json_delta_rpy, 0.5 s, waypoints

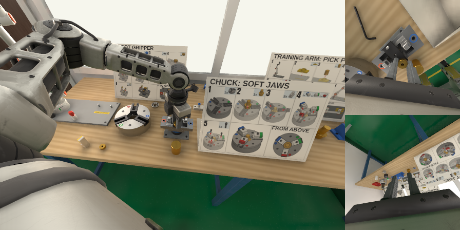R 280 -411 331, 57 0 -82, 0 100 0, 26. L 423 190 94, 0 0 -100, -56 -83 0, 24. Base. Head 29 46. Camera 110 39 497, 61 34 -72, 48 -88 0

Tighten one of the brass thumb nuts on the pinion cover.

{"right": {"position": {"x": 0.3, "y": 0.0, "z": -0.2}}, "left": {"position": {"x": 0.5, "y": 0.2, "z": 0.1}, "rotation": {"roll": 0.0, "pitch": 0.0, "yaw": 54.8}, "grip": 0.35}, "base": {"forward": 0.2, "left": 0.0, "turn_left": 0.0}}
